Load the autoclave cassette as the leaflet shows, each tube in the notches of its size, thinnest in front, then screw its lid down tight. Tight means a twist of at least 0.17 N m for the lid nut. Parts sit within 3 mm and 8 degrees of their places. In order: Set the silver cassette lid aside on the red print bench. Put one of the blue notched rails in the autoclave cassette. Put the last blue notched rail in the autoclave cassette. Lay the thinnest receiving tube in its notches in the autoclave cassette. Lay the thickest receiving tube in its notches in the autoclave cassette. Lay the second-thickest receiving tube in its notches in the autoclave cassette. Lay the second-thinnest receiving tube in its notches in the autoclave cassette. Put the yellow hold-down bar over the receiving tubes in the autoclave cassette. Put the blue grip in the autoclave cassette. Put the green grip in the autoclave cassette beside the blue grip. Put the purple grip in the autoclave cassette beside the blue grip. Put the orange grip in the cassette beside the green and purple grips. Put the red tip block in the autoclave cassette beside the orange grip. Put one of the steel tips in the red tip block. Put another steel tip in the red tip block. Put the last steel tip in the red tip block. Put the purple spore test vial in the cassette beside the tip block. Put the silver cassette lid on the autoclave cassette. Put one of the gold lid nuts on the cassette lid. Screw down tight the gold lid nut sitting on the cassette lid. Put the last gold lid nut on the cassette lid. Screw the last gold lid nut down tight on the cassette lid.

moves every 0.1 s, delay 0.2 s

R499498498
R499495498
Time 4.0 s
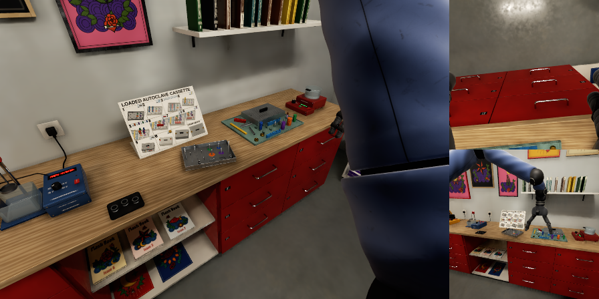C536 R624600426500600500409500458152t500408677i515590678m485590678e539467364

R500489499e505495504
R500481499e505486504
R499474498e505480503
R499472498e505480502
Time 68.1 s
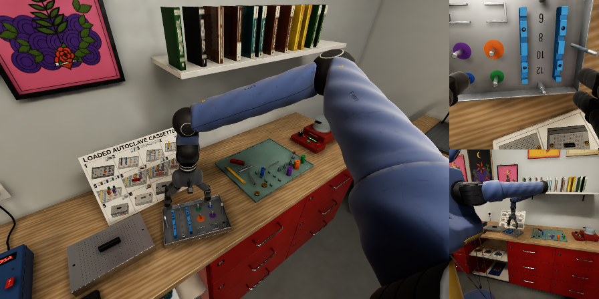C536 R467664391490599500402490482122t500426677i515570678m485570678e573541395

R549499540497518497500t500508500i500489500m500489500e535504491
R549498541498518496500t500508500i500488500m500489500e531502491
R547499539498517496500t500509500i500488500m500489500e528500491
R549501538498518496500t500509500i500488494m500488495e526505491
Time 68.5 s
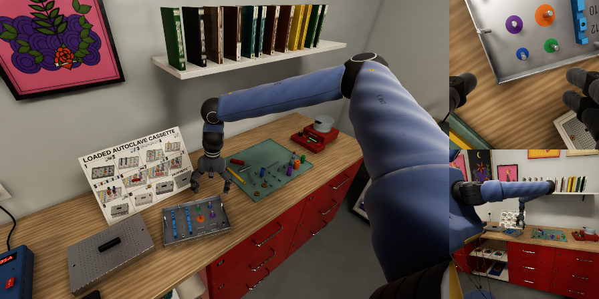C536 R487665408492600497401493507100t500434677i515556678m485557678e592543391

R548498538498518496500t500509500i500488488m500488490e522502492
R549498540498518496500t500509500i500488483m500487483e515502494
R550498540499517495500t500509498i500490488m500489487e512501495
R553498541499517495500t500512490i500490494m500490492e512502495
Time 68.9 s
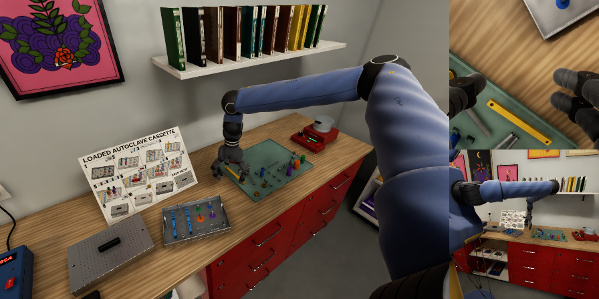C536 R508665425496600495405498533072t500446677i515539669m485540671e603543387

R552497539499518495500t500512486i500490499m500490498e507501497
R551497538499518495500t500512485i500487499m500487499e500492499
R550497540499517494500t500510491i500493500m500489500e493491502
R550498542500516494500t500508496i500495500m500495500e490497504
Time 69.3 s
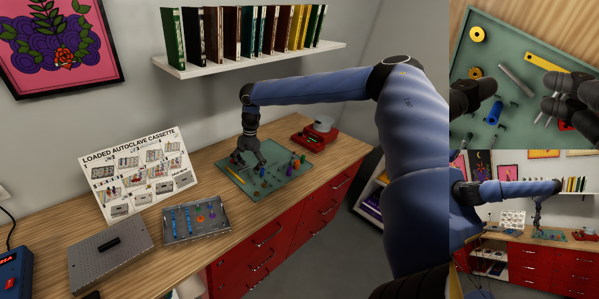C536 R530665442501600492417505556043t500461665i515526660m485527660e609543384

R549499540500516494500t500506499i500497500m500497500
R547501536500514495500t500505500
R541503533500510496500t500507500
R536505528500507496500t500507500
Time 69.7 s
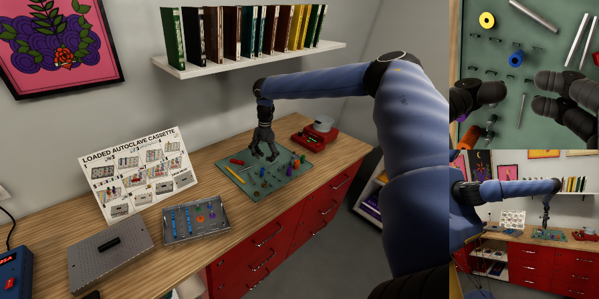C536 R552665459505599489433512573025t500471658i515519660m485518660e607541385

R527508522t500506500e482509508
R520511517501501498500t500501500
R512511509t500502499i500497499m500498499
R505509502t500502500i500499500m500500501
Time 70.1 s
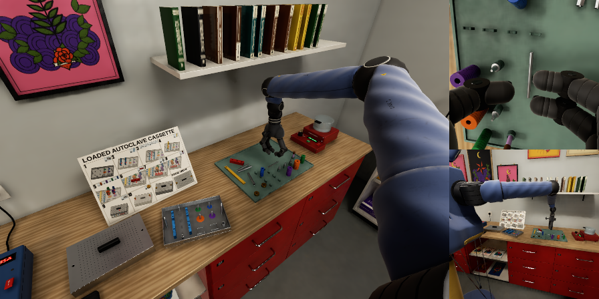C536 R566668471508599487441515579017t500479659i515518660m485518660e602544387

R501504499t500503499i500498499m500498499
R499500499501500500500t500501500i500501500m500501500
hold
hold
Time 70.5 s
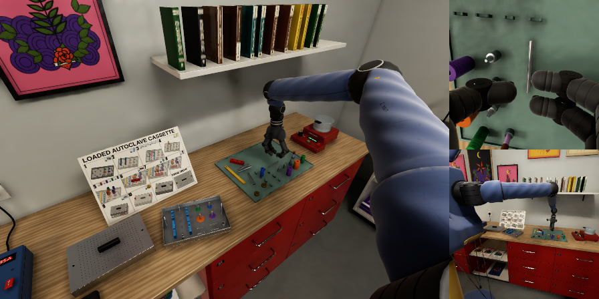C536 R568672473508599488441515579013t500481658i515516659m485517660e600546388

hold
hold
hold
R499498498
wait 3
R500506497502493502500t500497500i500503500m500503500
R500515497503486503500
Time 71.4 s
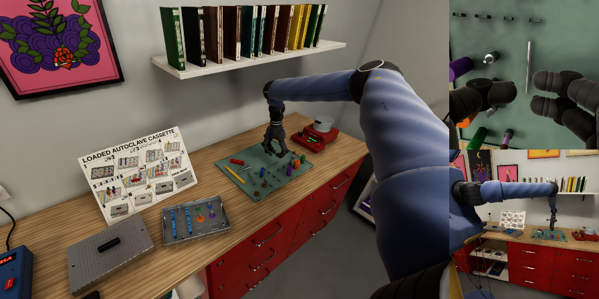C536 R568672473508599488441514579014t500481658i515517660m485518660e600546388

R501523496504484503500
R499527496504487503500
R499525496502493502500
R499517497
